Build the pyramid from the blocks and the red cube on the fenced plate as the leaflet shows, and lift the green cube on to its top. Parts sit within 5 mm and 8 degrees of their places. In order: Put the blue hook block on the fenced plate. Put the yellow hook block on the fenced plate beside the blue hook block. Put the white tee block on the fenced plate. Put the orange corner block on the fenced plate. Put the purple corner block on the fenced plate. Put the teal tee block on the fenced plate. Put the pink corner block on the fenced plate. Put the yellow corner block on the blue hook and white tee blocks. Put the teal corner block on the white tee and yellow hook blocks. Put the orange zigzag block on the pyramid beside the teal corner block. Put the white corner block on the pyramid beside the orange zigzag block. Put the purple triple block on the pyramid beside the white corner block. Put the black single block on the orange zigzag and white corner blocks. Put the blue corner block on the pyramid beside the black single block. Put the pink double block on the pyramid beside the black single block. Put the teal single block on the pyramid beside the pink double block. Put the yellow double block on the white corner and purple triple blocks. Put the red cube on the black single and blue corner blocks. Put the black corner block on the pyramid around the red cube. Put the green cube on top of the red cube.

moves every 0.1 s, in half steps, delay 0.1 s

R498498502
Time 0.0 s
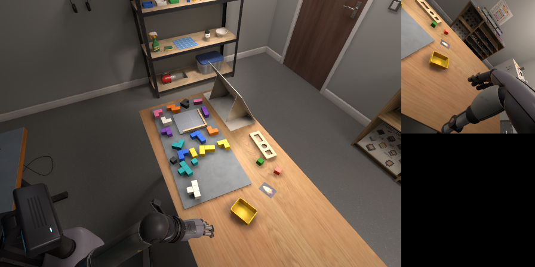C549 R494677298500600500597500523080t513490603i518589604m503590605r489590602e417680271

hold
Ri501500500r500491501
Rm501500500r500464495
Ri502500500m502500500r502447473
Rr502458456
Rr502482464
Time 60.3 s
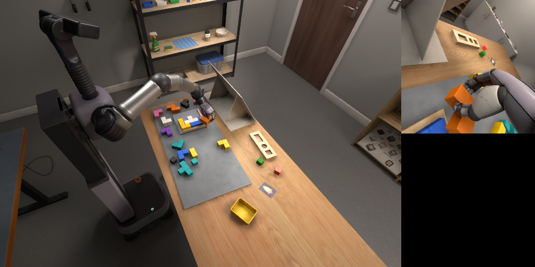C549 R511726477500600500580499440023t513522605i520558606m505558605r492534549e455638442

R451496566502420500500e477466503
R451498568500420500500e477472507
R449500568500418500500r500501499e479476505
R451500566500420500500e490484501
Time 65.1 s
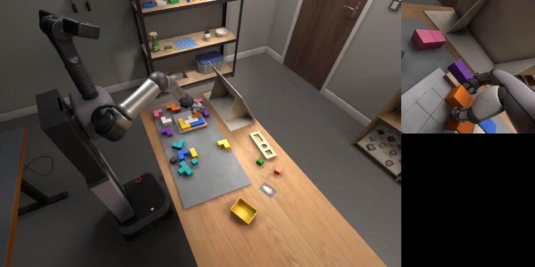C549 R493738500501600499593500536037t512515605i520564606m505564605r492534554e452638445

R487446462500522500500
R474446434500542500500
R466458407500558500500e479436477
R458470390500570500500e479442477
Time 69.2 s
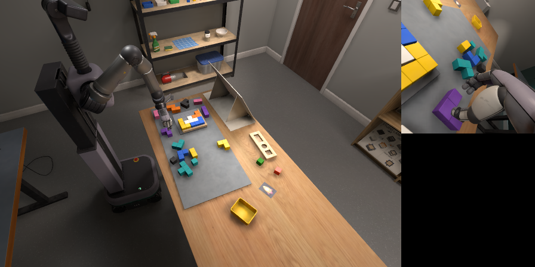C549 R450730465500600499538500408036t512515605i520563606m505564605r492534555e424617463

hold
hold
hold
R496506503t500492500i500508500m500508500
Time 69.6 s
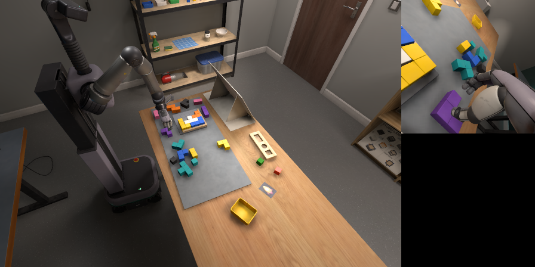C549 R450730463500600500538500408036t512515605i520563606m505564605r492534555e425617463

R494514503500502500500t500484500i500517500m500516500
R492522503
R494526503
R498532502
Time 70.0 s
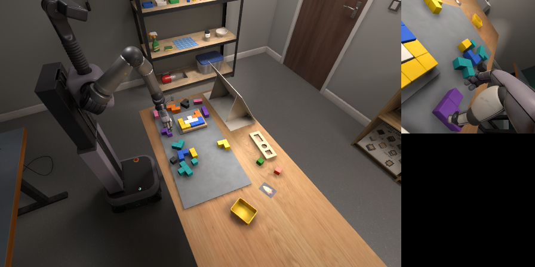C549 R449732464500600500538500407063t512502605i520578606m505577606r492534555e425619464

R500536500
R498536500
R498530500
R498522500
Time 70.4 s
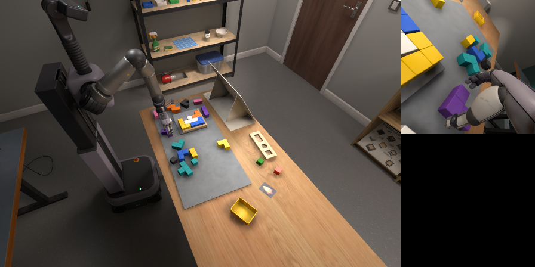C549 R449738464500600500537500407069t512499605i520580606m505580605r492534555e427623468

R498514500
hold
hold
hold
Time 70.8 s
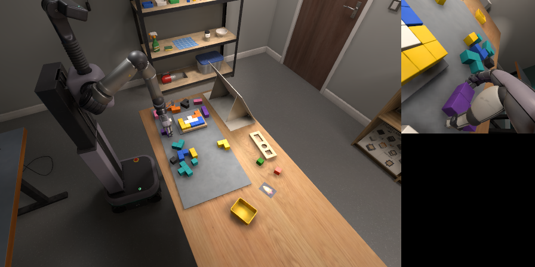C549 R449741464500600500538500407069t512498605i520580606m505580605r492534555e428626469

Rt500503500i500497500m500496500
Rt500511500i500489500m500488500
Rt500511500m500488500
Rt500510500i500490500m500499500
Rt500504500i500501500m500498500
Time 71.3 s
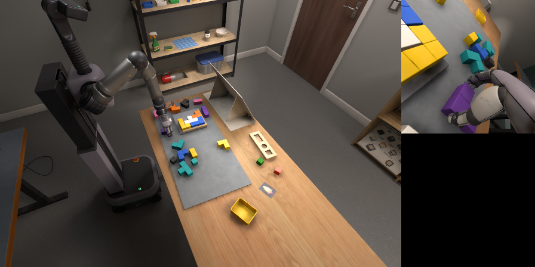C549 R449741464500600500538500407056t512504605i520573606m505572606r492534555e428626469

Rt501515500i499496500m500493499r500500498
Rt502525497i499490499m500487497
Rt502528496i499487499m500485497r500500498
R500496502i499486499m500484497r500500498
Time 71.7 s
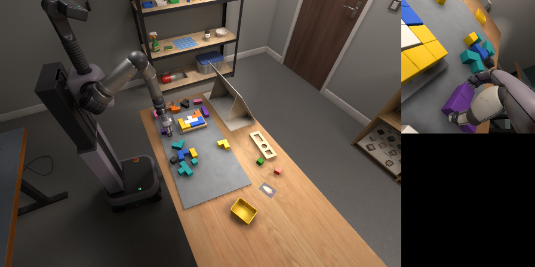C549 R449741464500600500538500407054t512506605i520573606m505573605r492534554e428626469

R500480502t502527496r500500498e498486488
R500460502500498500500r500500498e491468479
R505438509500490500500r500500498e481450473
R512428516500476500500e471442474
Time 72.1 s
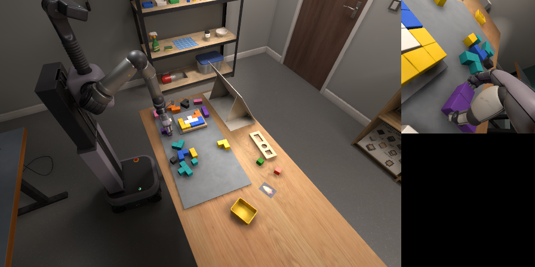C549 R449740464500600500538500407054t513506605i520572605m506572605r492534552e427624468

R524438531500456500500t501528495r500500498e470452486
R533456545500438500500e472466498
R541474554500426500500r500501498e477480509
R543484558500420500500e482488512
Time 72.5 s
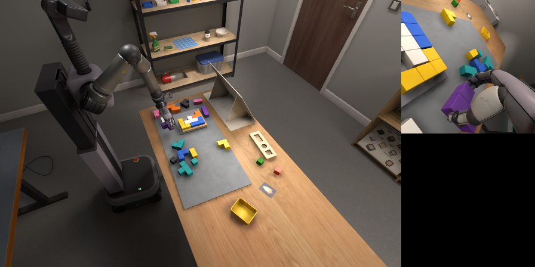C549 R453729468500600500556500417054t513506605i520572605m506572605r492534549e422616465

R545488558500420498500e487492508
R543490556500420498500e503498490
R543494556500420498500r500501499e516502472
R545496556500420500500e522506467
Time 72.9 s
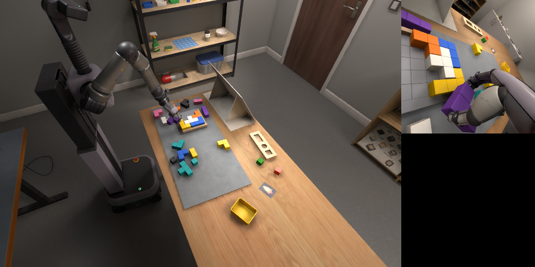C549 R460726478500600500588500452054t513506605i520572605m506572605r492535548e420614466

R545498556500420500500
R545498554500422500500
R542500552502426500500
R538502547502432500500
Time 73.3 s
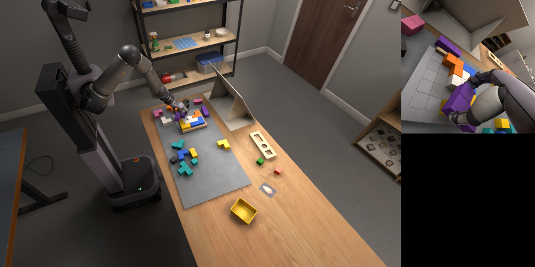C549 R468726487500600499600500496054t513506605i520572605m506572605r492536547e424615461

R529508538502444500500
R522510529500458498500
R512508518500476498500
hold
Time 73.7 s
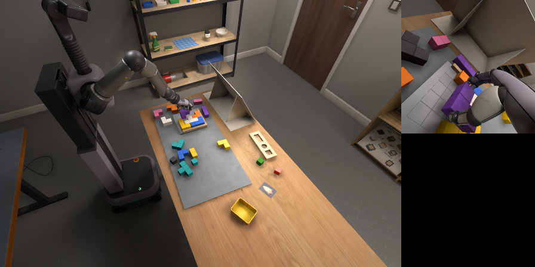C549 R474727494500600500595500531054t513506605i520572605m506572605r492536547e429619456

hold
hold
hold
R498502500500500500500
R498504498500498500500
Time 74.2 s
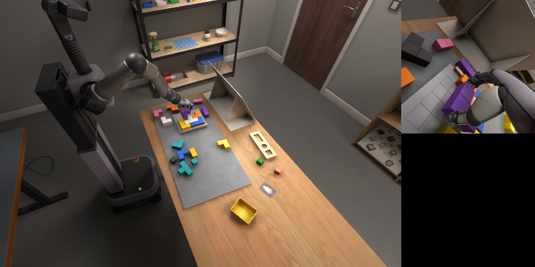C549 R474728495501600500593499536054t513506605i520572605m506572605r492536547e430620455

R498508498
R500512500e506510503
R498516500
R498518502
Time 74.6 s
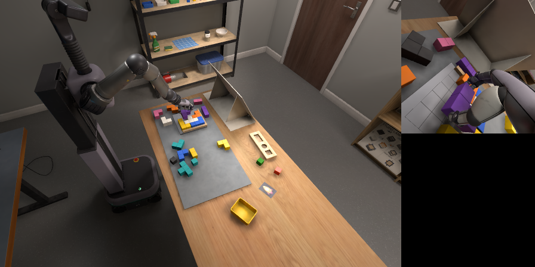C549 R474729495501600500593499537054t513506605i520572605m506572605r492536547e431621454

R498516500
R498514500
R498514500
R498514500
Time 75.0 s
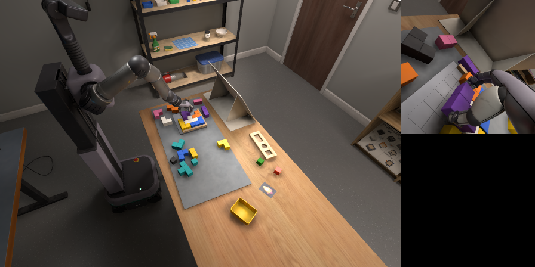C549 R474732495500600500593500537054t513506605i520572605m506572605r492536547e433624454

R498514500
R498516500
R498518500
R500518502
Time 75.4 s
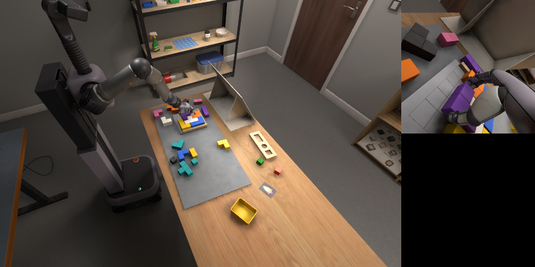C549 R474735495500600500593500537054t513506605i520572605m506572605r492536547e434626454

R498514500
hold
R498502498
R498502500
